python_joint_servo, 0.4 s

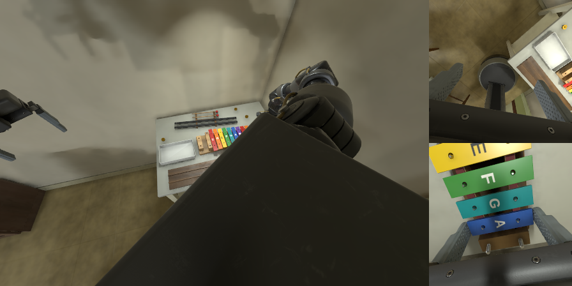R joints 26 76 -82 58 -35 14 -157, 235 -742 55, -1 0 -100, 82 -57 -1, 95. L joints 117 6 -109 71 -84 30 153, 589 102 503, 0 0 -100, 0 -100 0, 110. Torso joints 917. Base. Head -49 57. Camera 96 -53 819, 36 -41 -84, -75 -66 0
right.servo_j([0.455, 1.330, -1.437, 1.011, -0.612, 0.249, -2.741])
right.gripper.move(0.095)
left.servo_j([2.041, 0.104, -1.908, 1.247, -1.462, 0.531, 2.662])
left.gripper.move(0.110)
torso.move(0.917)
base.move(0.000, 0.000, 0.000)
head.move(-0.851, 1.001)

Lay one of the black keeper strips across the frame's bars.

right.servo_j([0.458, 1.336, -1.436, 1.018, -0.616, 0.247, -2.741])
right.gripper.move(0.107)
head.move(-0.849, 1.001)
